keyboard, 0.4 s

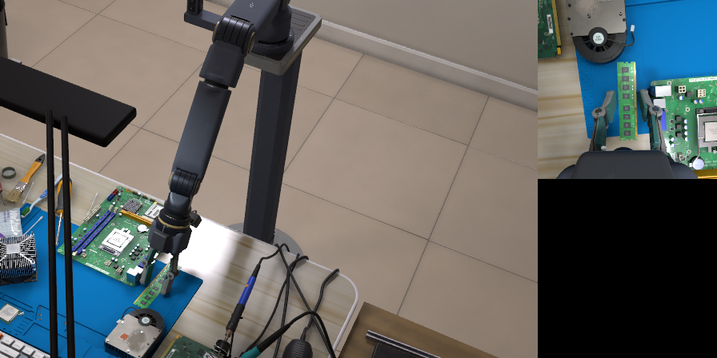R -105 1274 1007, -20 91 -37, -88 0 48, 37. Camera 1296, 7 69 72, 100 -10 0

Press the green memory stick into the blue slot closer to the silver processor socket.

> f1 x10
